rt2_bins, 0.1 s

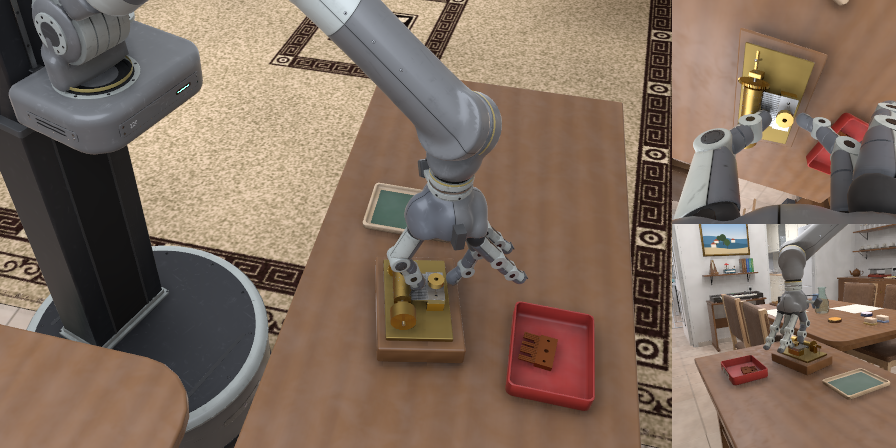R 723 13 94, 0 0 -100, 74 68 0, 33, tips 0 -29 176, 30 121 161, 0 27 178, -30 119 162. Camera 977 -684 898, -38 61 -69, 85 53 0

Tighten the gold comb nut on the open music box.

0 128 128 128 128 128 155 199 128 128 128 128 128 128 128 128 128 128 127 129
